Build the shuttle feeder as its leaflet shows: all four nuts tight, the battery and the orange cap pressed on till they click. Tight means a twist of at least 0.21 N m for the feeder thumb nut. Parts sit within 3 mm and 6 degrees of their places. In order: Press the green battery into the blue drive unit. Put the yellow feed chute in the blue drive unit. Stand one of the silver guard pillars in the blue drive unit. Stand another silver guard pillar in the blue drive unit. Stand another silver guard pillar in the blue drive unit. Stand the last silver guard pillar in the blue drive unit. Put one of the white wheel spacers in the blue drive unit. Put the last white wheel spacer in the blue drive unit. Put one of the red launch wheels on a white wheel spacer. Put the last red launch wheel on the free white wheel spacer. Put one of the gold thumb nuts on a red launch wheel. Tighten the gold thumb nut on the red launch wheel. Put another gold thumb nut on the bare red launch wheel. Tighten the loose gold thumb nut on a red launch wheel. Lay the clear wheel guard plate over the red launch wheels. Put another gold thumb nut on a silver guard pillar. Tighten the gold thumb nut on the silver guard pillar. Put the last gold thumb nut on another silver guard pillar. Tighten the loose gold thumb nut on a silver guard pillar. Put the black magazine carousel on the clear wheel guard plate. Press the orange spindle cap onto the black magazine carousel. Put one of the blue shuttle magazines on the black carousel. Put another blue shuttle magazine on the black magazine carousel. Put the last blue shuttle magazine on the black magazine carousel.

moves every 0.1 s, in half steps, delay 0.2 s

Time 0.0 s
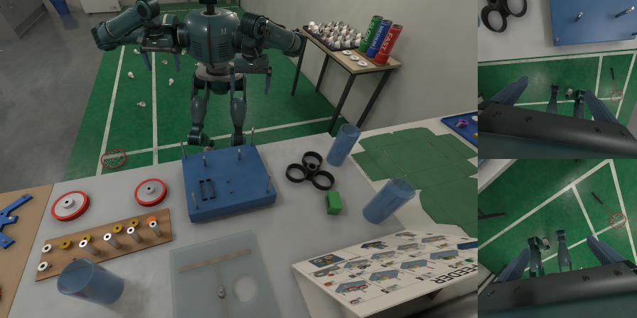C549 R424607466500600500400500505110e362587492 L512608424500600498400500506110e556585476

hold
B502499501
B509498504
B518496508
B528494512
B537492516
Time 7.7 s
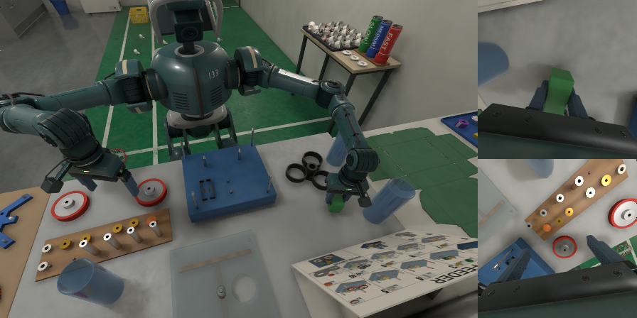C549 R419620326500600500401500513110e357587364 L585661342500600498401500511036e583604417

L492392498
L490396496502496500500
L486402495502494500500
L472416497500494500500e486460489
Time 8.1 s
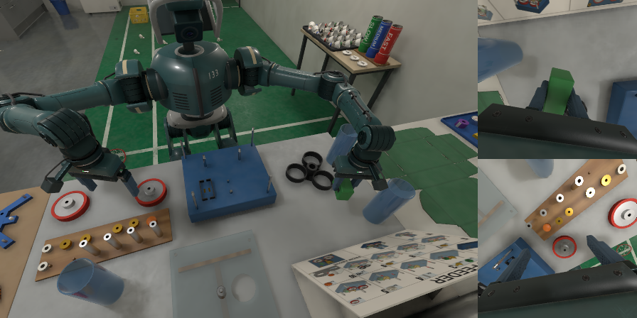C549 R419620326500600500401500513110e357587364 L584639342500600498400500508036e582596417

L458432502500494500500e490466494
L438452506500492500500e494478496
L420472507500492500500e494486496
L406488510500492500500
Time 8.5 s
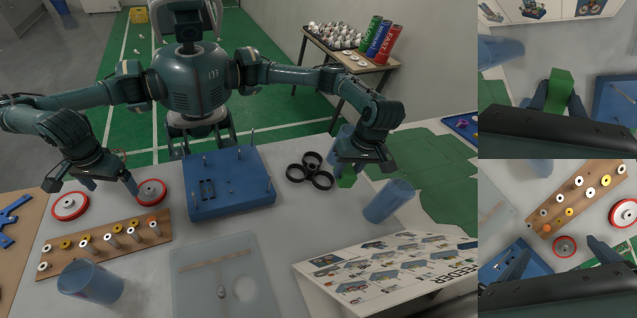C549 R419620326500600500401500513110e357587364 L577623342500600498400500503036e580588414

L398496510500490500500
L398498508500490500500
L398500506500492502500
L398500506500492502500e479490475
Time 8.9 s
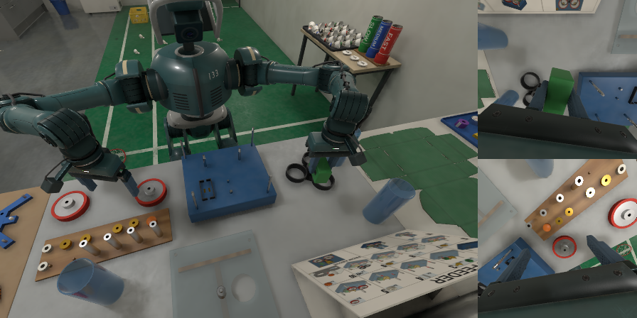C549 R419621326500600500401500513110e357587364 L560620344501600498400501497036e578587413

L398500508502490500500
L398500508500490500500
L396502506500492502500
L396502506500492502500
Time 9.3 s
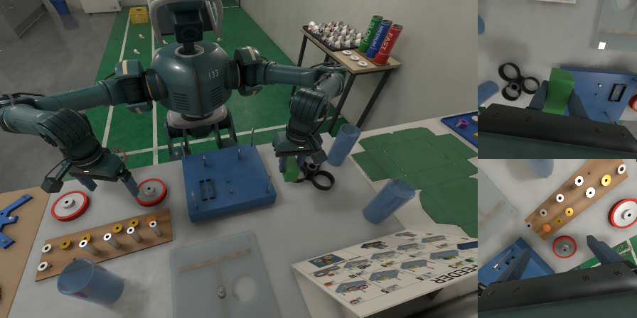C549 R419620326500600500401500513110e357587364 L536621345501600499401501489036e574585407

L396500508500490500500e454484462
L394498508500490500500e450482462
L394496506500490500500e444484460
L392500506500492502500e438488458
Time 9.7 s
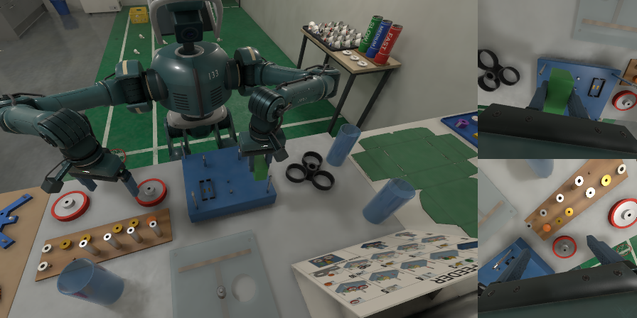C549 R419621326500600500401500513110e357587364 L514621347501600498402501483036e566583399

L392508504500492500500e434492459
L402520506500492500500e441498464
L418534507e451506472
L434552509
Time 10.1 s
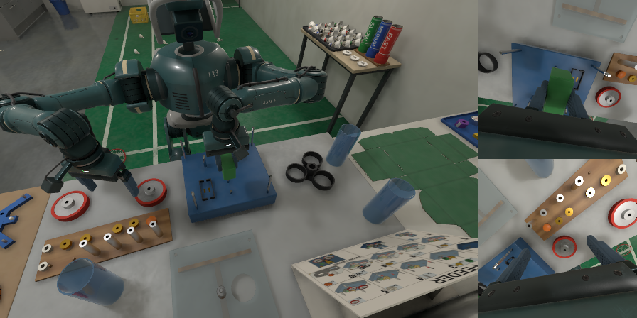C549 R419620326500600500401500513110e357587364 L491622348501600499403501476036e553580390

L446562508
L458554506
L472536503
L486518503
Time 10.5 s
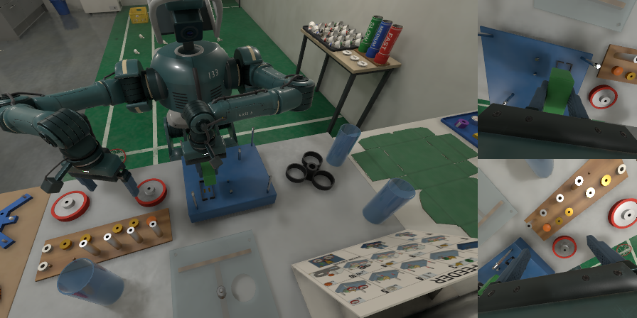C549 R419621326500600500401500513110e356586364 L478633349501600499403501475036e544584385

hold
L500498500
L500498500500498500500
hold
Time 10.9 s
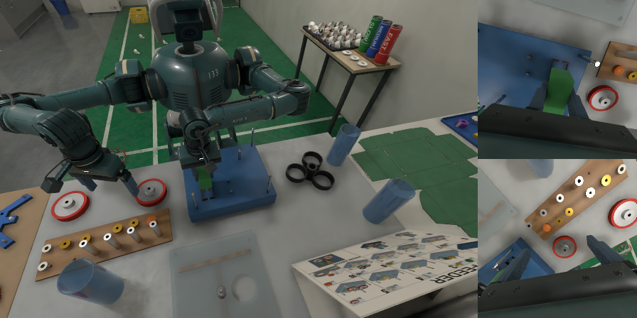C549 R419620326500600500401500513110e356586364 L475637350501600499403501475036e541586383

L500498500
L500500500
L502510500
L502524500
L500538498
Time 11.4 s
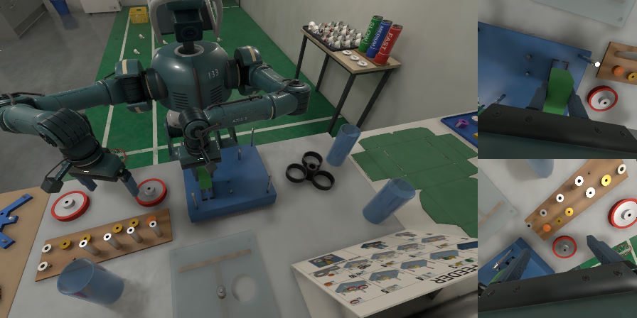C549 R419620326500600500401500513110e356586364 L475637349501600499403501474036e541586383

L498546496500502502500
L498540496
L500524500
L500508500
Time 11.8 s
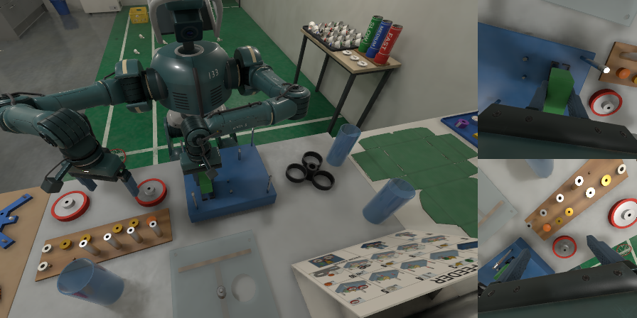C549 R419620326500600500401500513110e356586364 L475644349501600499403500475036e542590382

hold
hold
hold
L502502500
